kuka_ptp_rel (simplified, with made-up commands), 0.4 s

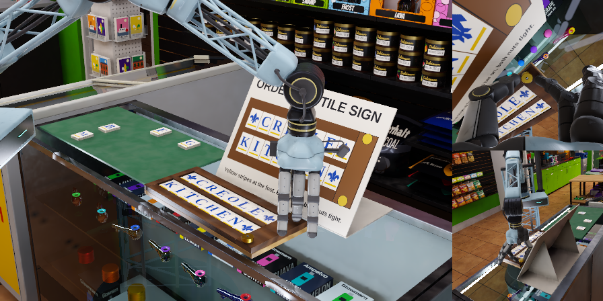R joints 3 51 -3 72 2 58 85, 881 -73 56, 0 -2 -100, -2 -100 2, 28, tips 0 -27 176, 30 110 168, 0 25 178, -30 112 167. Torso joints 581. Camera 817 -1238 678, -7 92 -39, 100 8 1

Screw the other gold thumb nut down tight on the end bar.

PTP_REL {A1 4.84, A2 -0.08, A3 8.59, A4 0.76, A5 -7.98, A6 -1.03, A7 -35.64}
GRIP(27.7)
SET_index({index_x 0.0, index_y 9.2, index_z -7.4})
SET_ring({ring_x 0.0, ring_y 2.8, ring_z -3.0})
